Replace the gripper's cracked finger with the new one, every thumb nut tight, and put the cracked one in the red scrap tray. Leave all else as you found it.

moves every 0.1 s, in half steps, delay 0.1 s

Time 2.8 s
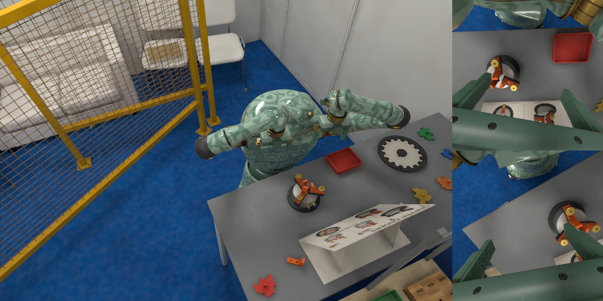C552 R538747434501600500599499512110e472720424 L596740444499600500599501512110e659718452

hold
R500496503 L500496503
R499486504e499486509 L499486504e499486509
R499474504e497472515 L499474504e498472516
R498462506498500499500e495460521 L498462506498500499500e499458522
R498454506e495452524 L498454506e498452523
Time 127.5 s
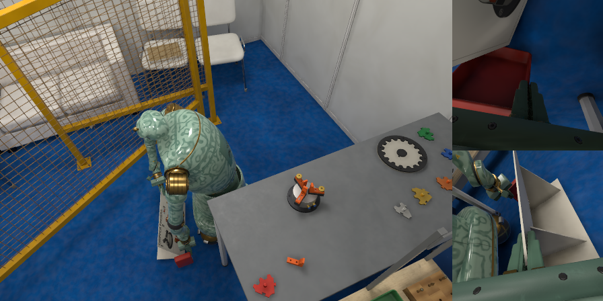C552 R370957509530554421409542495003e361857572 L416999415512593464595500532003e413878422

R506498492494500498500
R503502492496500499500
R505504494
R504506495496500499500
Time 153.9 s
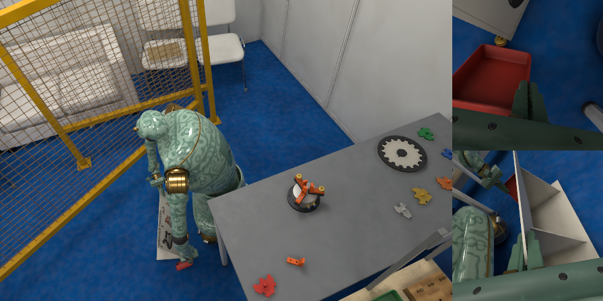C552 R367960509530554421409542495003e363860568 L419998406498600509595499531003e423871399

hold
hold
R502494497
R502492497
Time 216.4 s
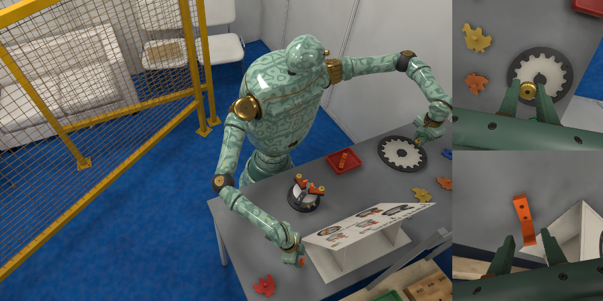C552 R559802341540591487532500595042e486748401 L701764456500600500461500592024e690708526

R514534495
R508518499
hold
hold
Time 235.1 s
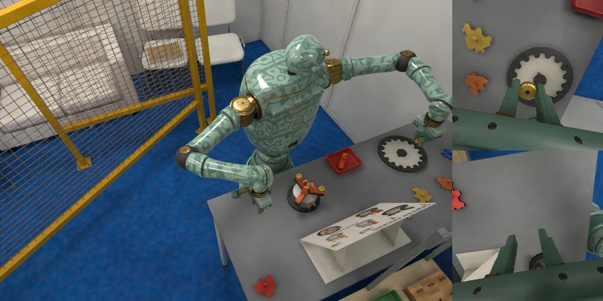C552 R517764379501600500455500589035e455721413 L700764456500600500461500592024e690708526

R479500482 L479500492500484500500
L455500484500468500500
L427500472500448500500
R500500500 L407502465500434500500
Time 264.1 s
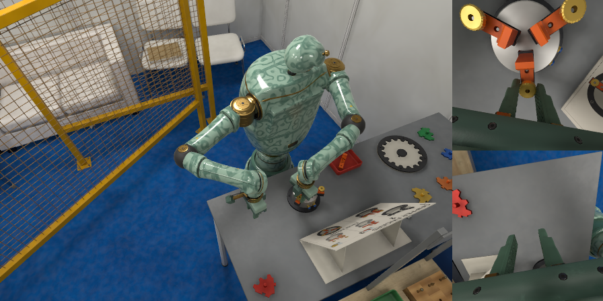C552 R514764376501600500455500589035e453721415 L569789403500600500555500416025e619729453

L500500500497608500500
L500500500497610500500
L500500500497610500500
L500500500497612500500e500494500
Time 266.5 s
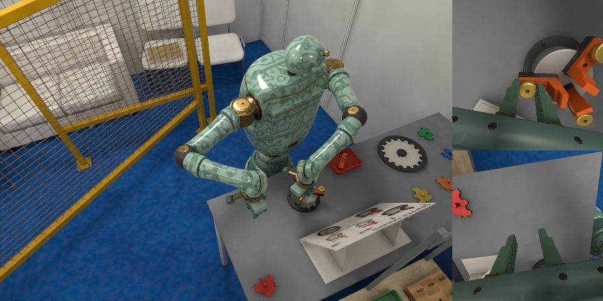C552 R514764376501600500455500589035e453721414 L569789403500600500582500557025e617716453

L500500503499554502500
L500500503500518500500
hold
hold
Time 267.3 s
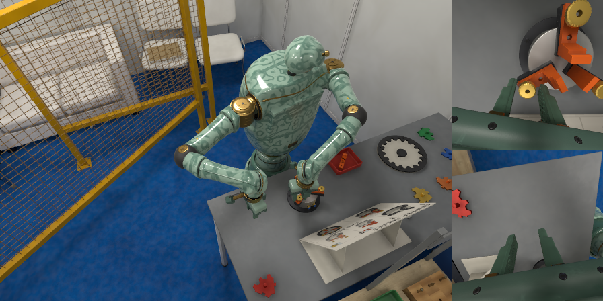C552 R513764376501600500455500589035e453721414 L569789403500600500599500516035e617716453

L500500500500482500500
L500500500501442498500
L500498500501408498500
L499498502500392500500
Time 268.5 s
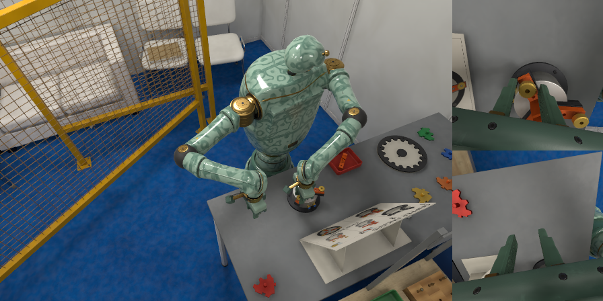C552 R513764376501600500455500589035e453721415 L569789403499600500466500594035e618719453

L500500500501388498500
L500498500501390498500
L502498501501390498500
L500498500500390500500
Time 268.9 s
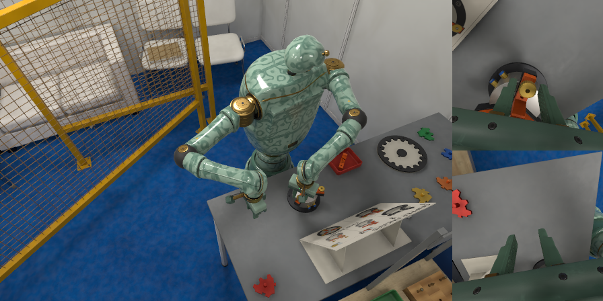C552 R513764376501600500455500589035e453721415 L569789403500600500409500542035e618720453

L500500500500390500500
L500500500503388500500
L499498502503390500500
L499498502501390498500
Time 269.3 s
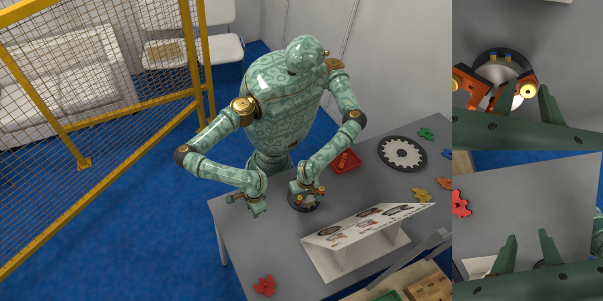C552 R514764376501600500455500589035e453721415 L569789403500600500407500464035e619722453

L500498503501390498500
L502500501501390498500e504520501
L500500500501390498500
L500500500500388500500
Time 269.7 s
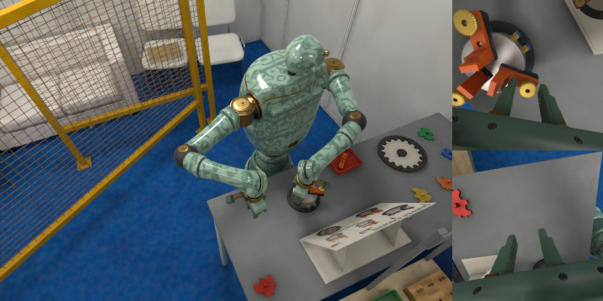C552 R513764376501600500455500589035e453721415 L569789403500600500460500409035e619725453

L499498502500390500500
L500498503503390500500
L500498500503406500500
L500500500500446500500
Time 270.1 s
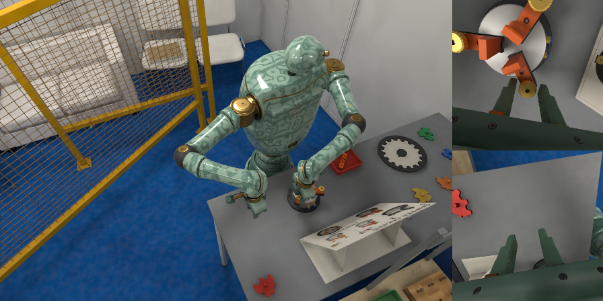C552 R514764376501600500455501589035e453721414 L569789403500600500537500407035e620728453

L500500500500482500500
hold
L499498502500500500478
hold
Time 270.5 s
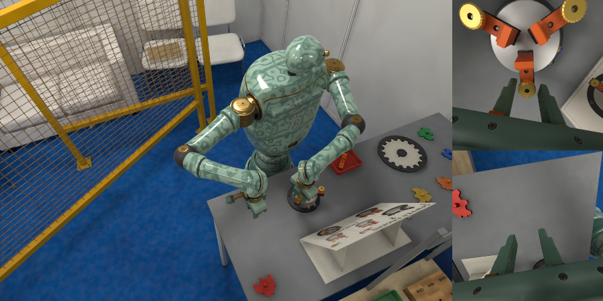C552 R514764376501600500455500589035e453721414 L569789403499600500558501419035e620729453

hold
hold
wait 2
L502500501498548499500
L502500501497594500500
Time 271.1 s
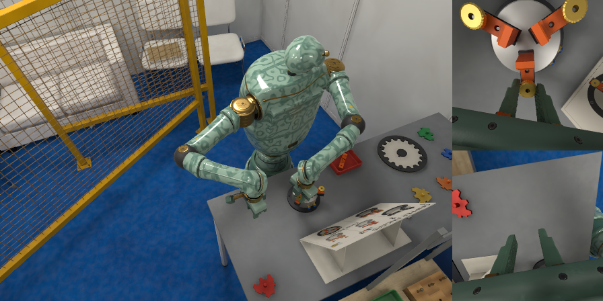C552 R513764376501600500455500589035e453721414 L569789403499600500558501419024e620729453

L502500501497614500500
L502500501497616500500
L502500501497616500500
L502500501497616500500
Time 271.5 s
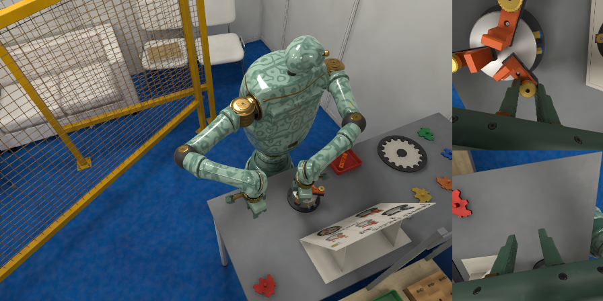C552 R513764376501600500455500589035e453721414 L569789403499600501489501401024e619726453

L500500500497616500500
L500500500497616500500
L500500500496616502500
L500500500496614502500
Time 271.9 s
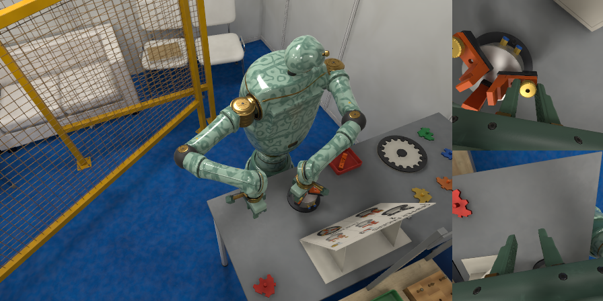C552 R514764376501600500455500589035e453721414 L569789403500600501419501441024e618722452

L500500500498616503500e502496501
L500500500499616502500
L500500500498616503500
L500502500498616503500
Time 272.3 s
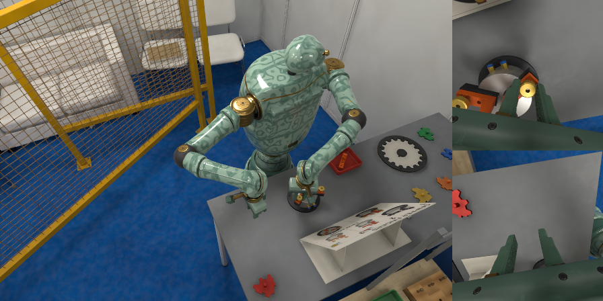C552 R513764376501600500455500589035e453721415 L569789403501600501402500520024e618721453

L500502500499616502500
L500502500499616502500
L500502500499616502500
L499502502499616502500
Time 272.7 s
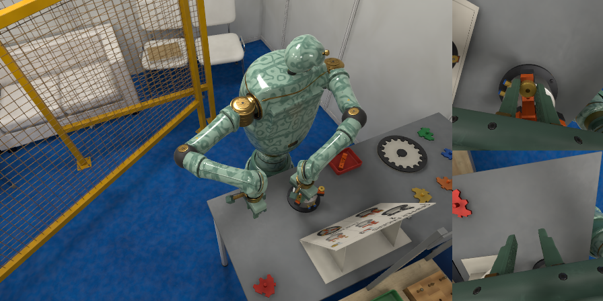C552 R513764376501600500455500589035e453721415 L569789403500600500448500586024e618718453

L499502502499616502500
L499502502499612502500
L499502502499596502500
L499502502499576502500
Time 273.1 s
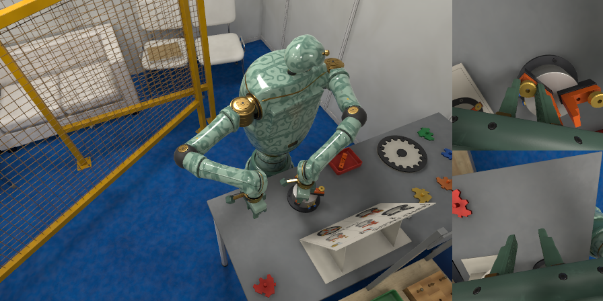C552 R514764376501600500455500589035e453721415 L569789403500600500528500596024e617717453

L499502502499566502500
L499502502499562502500
L499502502499562502500
L499502502499564502500e504504501
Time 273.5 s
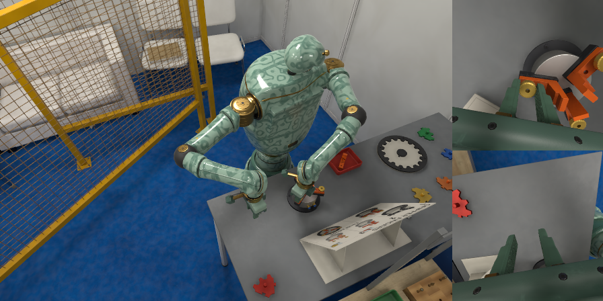C552 R513764376501600500455500589035e453721415 L569789403500600501571500570024e616716453

L500502503499564502500
L500502503499560502500
L500500500500486500500
hold
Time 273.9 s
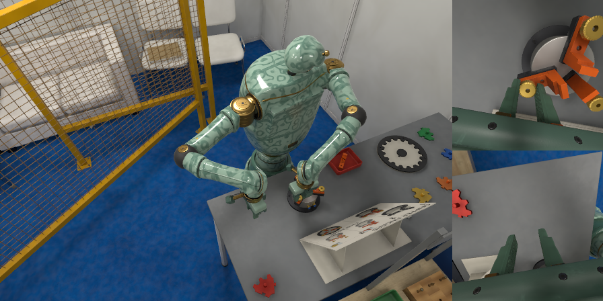C552 R513764376501600500455500589035e453721415 L569789403500600500594500534024e616716453

hold
hold
hold
L500500503500508500500
L500500503500518500500
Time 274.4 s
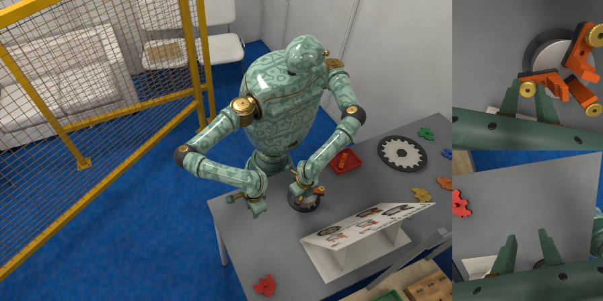C552 R513764376501600500455500589035e453721415 L569789402500600500588500548024e616716453

L500500503500528500500
L502500501500528500500
L500500500500520500500
hold
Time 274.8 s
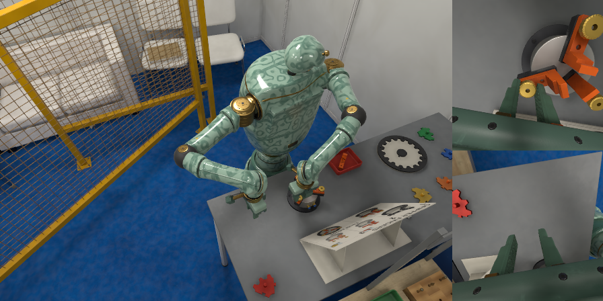C552 R513764376501600500455500589035e453721415 L569789403500600501594500535024e616716453

hold
hold
L500500503500504500511
hold
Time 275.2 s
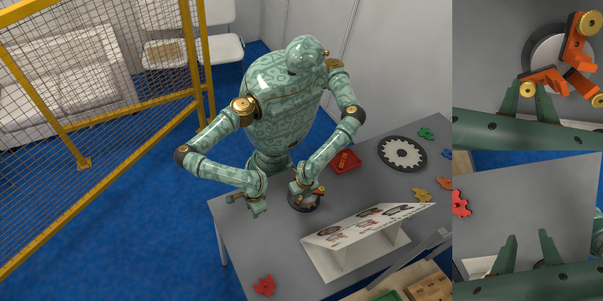C552 R514764376501600500455500589035e453721415 L569789402500600501595500532024e616716453

L502498501500502500500
L500498500
L500488500
L499472502
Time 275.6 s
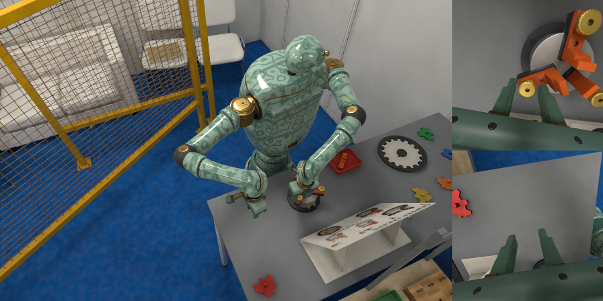C552 R514764376501600500455500589035e453721415 L569789403500600501595500531035e616716453

L502446501
L502422501
L514410508500500500540
L536412521500500500540
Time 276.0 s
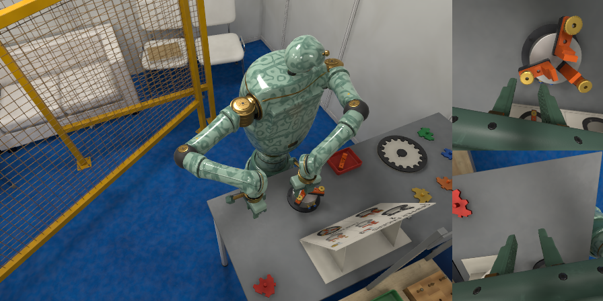C552 R514764376501600500455500589035e453721415 L569776403500600500595500531035e617709453

L559426531500500500540
L571442539500500500540
L566458538501500498530
L550470529
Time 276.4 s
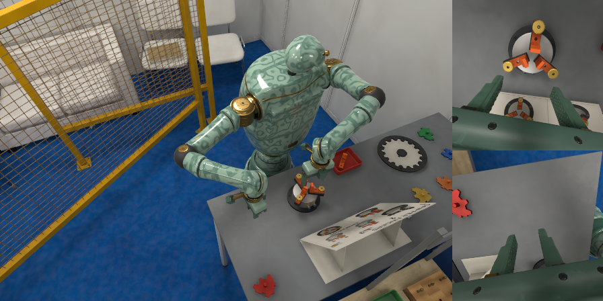C552 R514764376501600500455500589035e453721415 L581762409500600500595500531075e629698458

L531482518
hold
hold
hold
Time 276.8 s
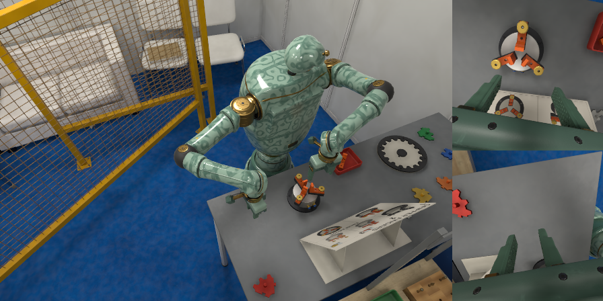C552 R514764376501600500455500589035e453721415 L586759413500600500595500531080e637694461

hold
hold
hold
hold
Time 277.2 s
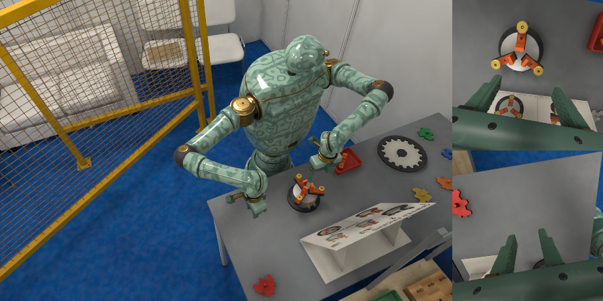C552 R514764376501600500455500589035e453721415 L586759412500600500595500531080e637694461

hold
hold
hold
hold
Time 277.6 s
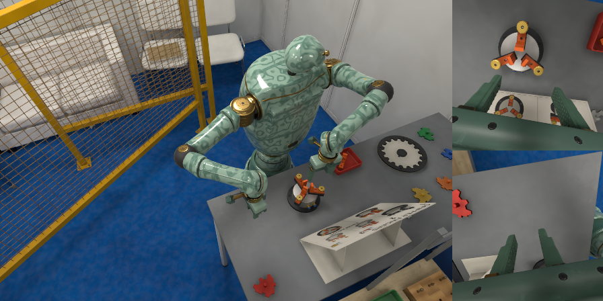C552 R514764376501600500455500589035e453721415 L586759412500600501595500531080e637694461

done
